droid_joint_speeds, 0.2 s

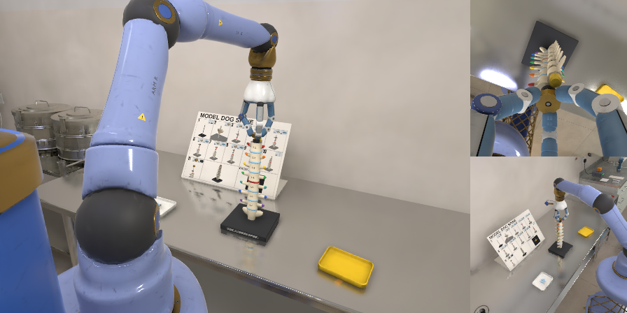R joints -12 33 -53 76 26 83 75, 525 -181 304, 0 1 -100, -42 -91 -1, 21, tips 0 -18 146, 16 8 146, -16 11 145. Torso joints 531. Base. Camera -270 -190 525, 93 8 -35, 10 -99 4

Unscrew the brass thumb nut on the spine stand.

[0.07, -0.01, 0.11, -0.05, -0.08, 0.02, -0.42, 0.96, 0.000, 0.000, 0.000, 0.000, 0.000, 0.000, 0.000, 0.000, 0.000, 0.000, 0.000, 0.000, 0.00]
